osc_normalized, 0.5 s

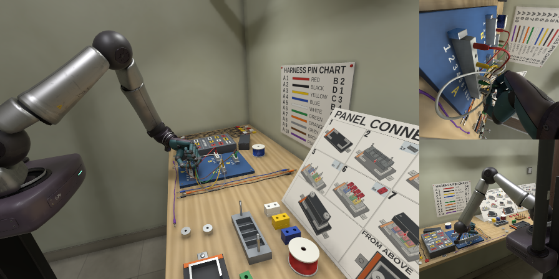R 488 159 57, 0 -83 -56, 100 0 0, 0, tips 17 37 106, 19 54 108, 6 45 63, -10 43 56, -22 42 51. Base. Camera 482 -495 405, 13 93 -35, 98 -18 -12

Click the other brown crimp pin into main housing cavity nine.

[0.000, 0.011, 0.004, 0.000, 0.000, 0.000, 1.00, 0.012, 0.051, -0.037, 0.013, -0.044, -0.035, 0.000, 0.000, 0.000, 0.000, 0.000, 0.000, 0.000, 0.000, 0.000, 0.000, 0.000, 0.000]
